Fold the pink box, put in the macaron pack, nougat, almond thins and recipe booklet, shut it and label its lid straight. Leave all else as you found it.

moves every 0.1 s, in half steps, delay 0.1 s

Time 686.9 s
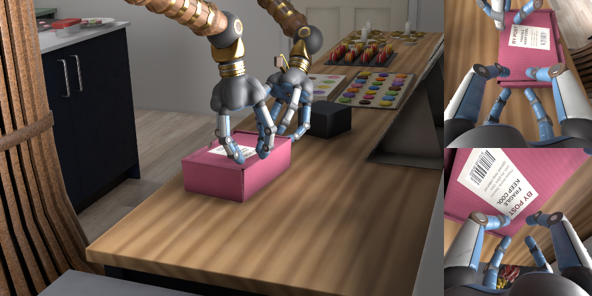C520 R505627590516598487575479438053t500464678i537500678m500536678r464500679e427510534 L523631635462571440414450496054t500537679i537500679m500463679r463500678e496531752

R501500504
R501500504
R501500504
Rt500497501
hold
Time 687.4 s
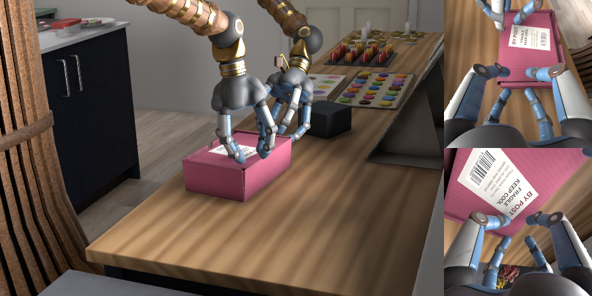C520 R505627590516598487576479438053t500464679i537500678m500536678r464500679e427510535 L523631635462571440414450496054t500537679i537500679m499463679r463500678e496531752

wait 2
Lm501500500
R501500504
R502502506
R502502506t500497501 Lm502501500
R502500506t500496502
R502500506
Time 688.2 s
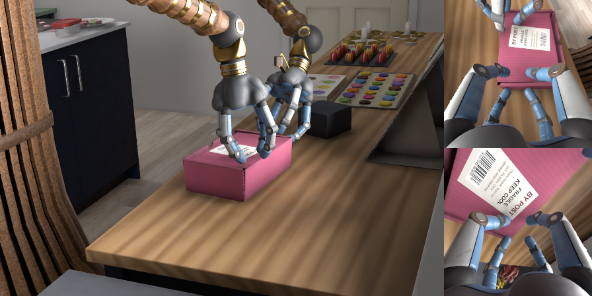C520 R506627591516598487576479438053t500464678i537500678m500536678r464500679e428510535 L523631636462571440413450495055t500537679i537500679m499462679r463500678e496531752

R503500508 Lr500500501
R503502508
R503502508t500496502 Lm503502500
R497498500500500500500 L497498500500500500500r500501500
hold
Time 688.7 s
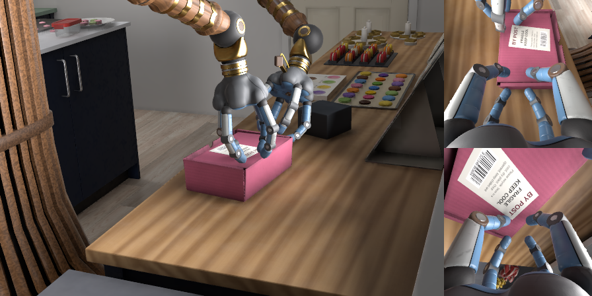C520 R506627591516598487576479439053t500464679i537500678m500536678r464500679e428510536 L523631636463571441413450495055t500537679i537500679m499462679r463499679e496530752

Lm503503499
Rt500496501
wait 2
R494498499 L494498502
R489494498500502497500 L492498506497502500500
R483494500 L488498511
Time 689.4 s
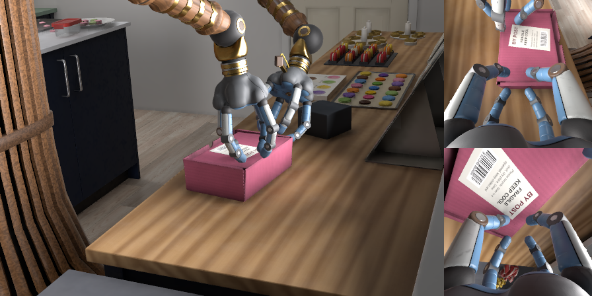C520 R506627591515598487576480439055t500462680i537500678m500536678r464500679e428510535 L523631636463571441413450495054t500537679i537500679m501463679r463500679e496530753

R480496502500502497500t500501499 L484498511m500502499
R479498508t500503498 L482496513
R476498514 L479498512m499501500
R473498521e507500507 L476500512m498499500
R473498524t500501500 L476500514e497498510
